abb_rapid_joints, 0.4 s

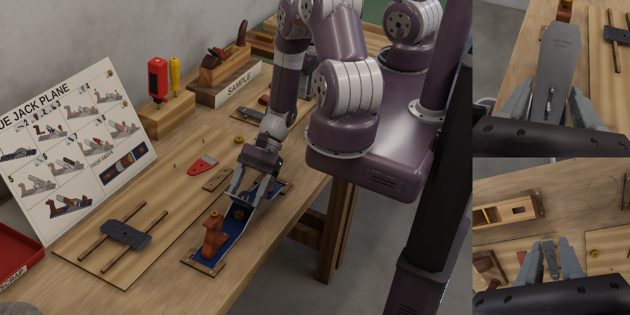R joints 15 28 31 120 2 0 -16, 319 -257 1016, 0 0 -100, 0 100 0, 28. L joints -45 48 60 69 -43 48 -3, 280 131 919, 0 72 -70, 100 0 0, 60. Torso joints 896. Base. Camera -217 1101 1836, 38 -71 -59, -86 -51 5
T_ROB_R: MoveAbsJ [14.7,28.0,31.3,120.1,1.6,0.4,-16.2], vmax, fine, tool0;
T_ROB_R: g_MoveTo 27.8;
T_ROB_L: MoveAbsJ [-44.8,47.7,60.4,68.6,-43.0,48.2,-3.2], vmax, fine, tool0;
T_ROB_L: g_MoveTo 59.7;
Set_torso [895.6];
Set_base [0.0,0.0,0.0];

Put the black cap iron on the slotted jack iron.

T_ROB_L: MoveAbsJ [-45.8,44.8,59.1,70.1,-39.6,49.8,-3.3], vmax, fine, tool0;
Set_base [0.0,-0.2,0.0];
